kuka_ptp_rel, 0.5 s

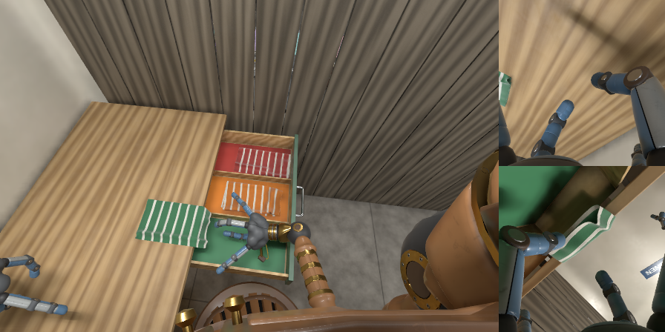R joints 11 -25 -4 98 78 -70 -103, 418 1 829, 38 89 -26, 10 24 97, 70, tips 0 -45 179, 146 0 157, 0 45 179, -146 0 157. L joints 93 111 -142 129 69 -29 1, 343 556 997, 13 -6 -99, -79 60 -14, 44, tips 0 32 179, 146 0 157, 0 -32 179, -146 0 157. Torso joints 508. Base. Head -15 57. Camera 100 -15 1739, 53 -14 -84, -26 -97 0

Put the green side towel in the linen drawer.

R: PTP_REL {A1 0.24, A2 0.27, A3 0.08, A4 -1.48, A5 1.54, A6 -0.26, A7 -1.57}
R: GRIP(70.6)
